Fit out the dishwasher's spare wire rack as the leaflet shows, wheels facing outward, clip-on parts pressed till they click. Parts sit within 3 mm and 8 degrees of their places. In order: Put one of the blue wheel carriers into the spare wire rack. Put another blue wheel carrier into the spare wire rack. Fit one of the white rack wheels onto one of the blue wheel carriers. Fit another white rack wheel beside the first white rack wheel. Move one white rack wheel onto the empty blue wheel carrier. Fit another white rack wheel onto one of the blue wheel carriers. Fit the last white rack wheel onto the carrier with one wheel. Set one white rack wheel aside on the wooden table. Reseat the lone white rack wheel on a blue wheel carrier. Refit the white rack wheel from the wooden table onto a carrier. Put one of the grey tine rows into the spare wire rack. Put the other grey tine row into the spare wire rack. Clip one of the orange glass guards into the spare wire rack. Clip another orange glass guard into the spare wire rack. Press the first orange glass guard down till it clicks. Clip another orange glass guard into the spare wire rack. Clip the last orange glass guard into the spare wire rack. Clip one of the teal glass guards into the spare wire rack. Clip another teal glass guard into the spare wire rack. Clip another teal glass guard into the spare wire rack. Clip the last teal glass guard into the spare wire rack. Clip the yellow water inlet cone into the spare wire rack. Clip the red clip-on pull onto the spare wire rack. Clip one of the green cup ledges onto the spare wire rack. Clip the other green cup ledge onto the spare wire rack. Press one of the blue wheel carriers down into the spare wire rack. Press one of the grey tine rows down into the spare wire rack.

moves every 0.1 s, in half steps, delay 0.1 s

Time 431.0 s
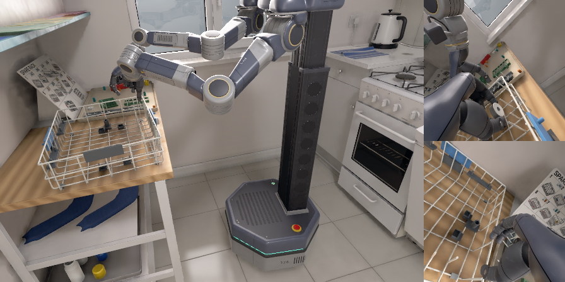C530 R400590524500600500403500477046t515516625i524577626m507577626r490540566l478539559e498546512 L422586494484596523522526406012t515472624i515435625m507456564r490458556l479459551e499567427

Lt500489497m500499499r499499500l500499500 B549544450
B549543451
B547542453
B544539456
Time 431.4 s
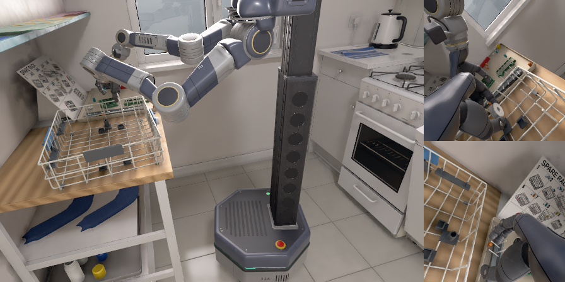C530 R382590528500600500400500492046t515516625i524577626m507577626r490540566l478539559e478546502 L399586495487596525508526404012t515472624i515435625m507455563r490457556l478458551e466567418

B540535460
B534531466
B527525472
B519518480
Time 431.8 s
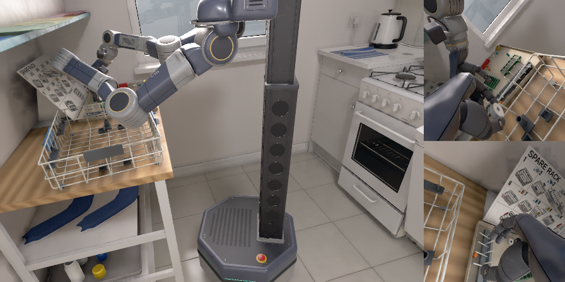C530 R368590534500600500400500504046t515516625i524577626m507577626r490540566l478539559e460546496 L381586499491596526496526403012t515472624i515435625m507455563r490457556l478458551e438567414

B511511488
hold
hold
hold
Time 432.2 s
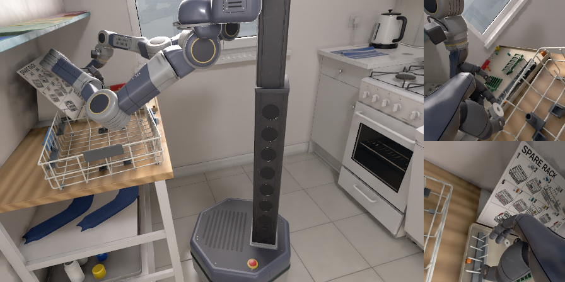C530 R363590536500600500400500508046t515516625i524577626m507577626r490540566l478539559e454546494 L375586501492596527492526404012t515472624i515435625m507455563r490457556l478458551e429567414

hold
hold
hold
hold
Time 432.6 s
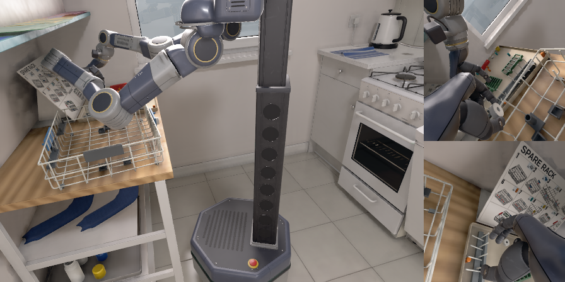C530 R364590537500600500400500508046t515516625i524577626m507577626r490540566l478539559e454546495 L376586501491596526492526404012t515472624i515435625m507455563r490457556l478458551e429567414

hold
hold
hold
L496500485500498500500
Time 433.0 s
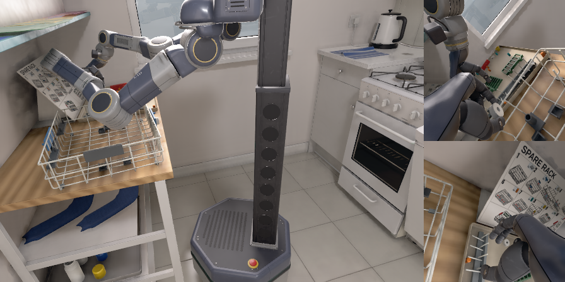C530 R364590536500600500400500508046t515516625i524577626m507577626r490540566l478539559e454546495 L376586501491596526492526404012t515472624i515435625m507455563r490457556l478458551e429567414

L491502469500494500500
R501498489499498502500 L481502451500490500500
R497498474499494502500 L478504440499486502500
R495498460501488503500 L475504432499486502500
